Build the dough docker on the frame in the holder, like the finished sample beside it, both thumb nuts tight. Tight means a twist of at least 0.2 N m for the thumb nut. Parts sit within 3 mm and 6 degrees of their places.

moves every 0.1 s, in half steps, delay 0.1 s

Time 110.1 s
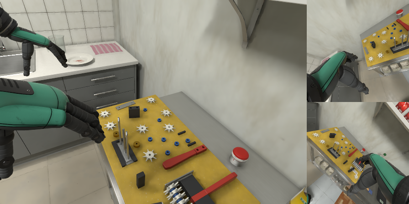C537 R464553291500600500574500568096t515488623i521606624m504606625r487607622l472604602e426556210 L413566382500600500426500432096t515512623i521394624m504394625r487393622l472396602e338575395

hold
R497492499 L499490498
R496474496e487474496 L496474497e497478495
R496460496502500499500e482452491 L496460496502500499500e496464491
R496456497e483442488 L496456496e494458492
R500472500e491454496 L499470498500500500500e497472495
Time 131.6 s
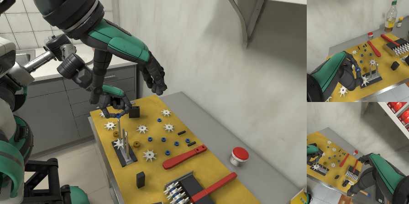C537 R488544318500600500588500548096t515488623i521606624m504606625r487607622l472604602e429544248 L475600361518593467413500452006t518469606i518440608m506455564r490458557l479459552e401568438

hold
L498498501
L497498504
L497502504
L498508501
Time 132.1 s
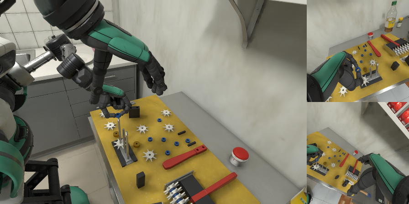C537 R488544318500600500588500548096t515488623i521606624m504606625r487607622l472604602e429544248 L475600361518593467412500452006t518469606i518440608m506456566r490459559l478460554e401568438

L498512501
L498512501
L500510500
L500510500
L500512500
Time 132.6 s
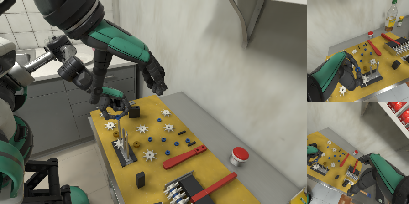C537 R488544318500600500588500548096t515488623i521606624m504606625r487607622l472604602e429544248 L474603361518593467412500452006t518469606i518440608m506456566r490459559l478460554e401570439

L498512501
L500512500
L500512500
L500512500
hold
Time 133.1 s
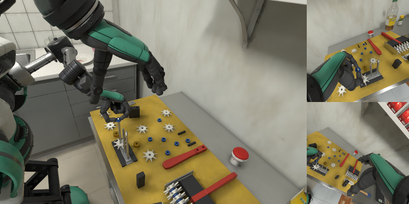C537 R488544318500600500588500548096t515488623i521606624m504606625r487607622l472604602e429544248 L474606362518593467413500452006t518469606i518440608m506456566r490459559l478460554e401571439

hold
hold
hold
hold
hold
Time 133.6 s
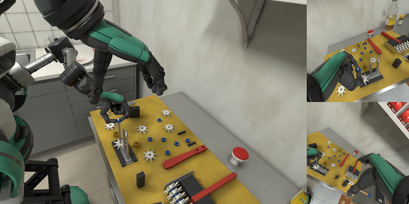C537 R488544318500600500588500548096t515488623i521606624m504606625r487607622l472604602e429544248 L474607361518593467412500452006t518469606i518440608m506456566r490459559l478460554e401571440

hold
L499514503
L497532504e500510504
L498558501t499498499m500500501e504516504
L499578498t499499499e507530505
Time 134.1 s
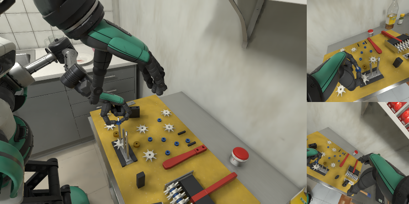C537 R488544318500600500588500548096t515488623i521606624m504606625r487607622l472604602e429544248 L474610362518593467412500452006t518469606i518440607m506456566r490459559l478460554e401573440

L500596500e510540506
L498600501e509540504
L498576501
L500538500t500498499
L498518501t499499499m500500499
